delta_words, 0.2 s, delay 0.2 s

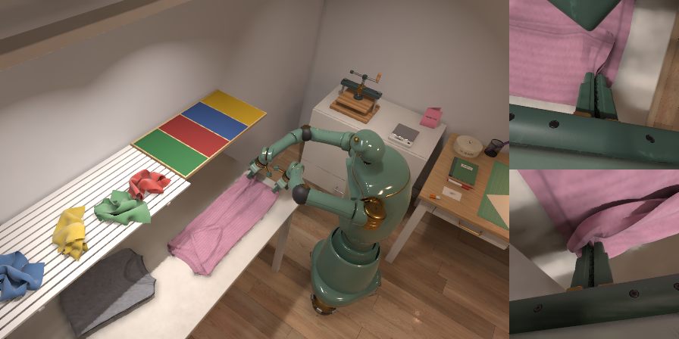R 87 1494 1448, -41 91 6, -57 -21 -79, 3. L 230 1494 1348, -43 90 8, 57 20 79, 3. Base. Camera 2302, 5 70 71, 100 -8 0

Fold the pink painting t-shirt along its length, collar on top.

R left 6 up 35 near 6 tipaway 1 tipleft 2 close 1 L left 5 up 36 near 6 tipaway 0 open 2 B500500500
